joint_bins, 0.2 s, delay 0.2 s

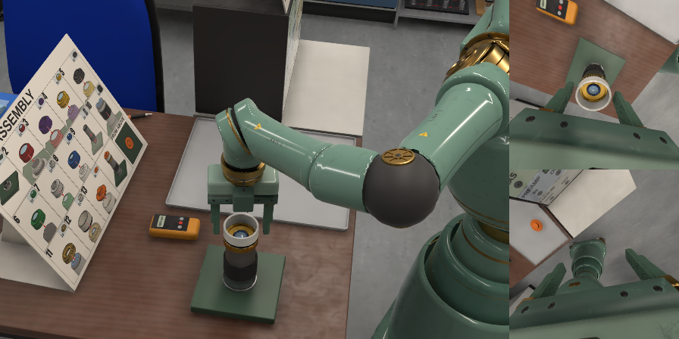R joints 124 44 -89 123 -105 117 -139, 380 -157 348, 0 0 -100, 0 -100 0, 110. L joints 42 98 -47 116 115 -87 -8, 355 484 159, 0 0 -100, -82 -58 0, 72. Torso joints 279. Base. Camera -87 1172 1032, 39 -63 -67, -84 -55 3

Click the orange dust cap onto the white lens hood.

128 128 128 128 128 128 128 255 130 131 135 129 138 119 131 168 128 128 128 128
